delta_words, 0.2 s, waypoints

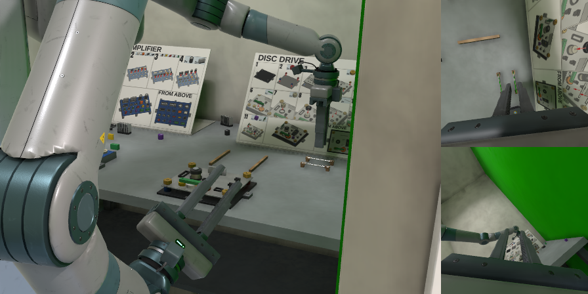R 12 343 851, 54 -46 71, 72 69 -10, 30. L 285 448 1406, 0 100 0, 42 0 91, 18. Base. Camera 512, 0 31 95, 100 -1 0

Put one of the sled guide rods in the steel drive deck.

R right 0 tipaway 0 L down 15 B500499500
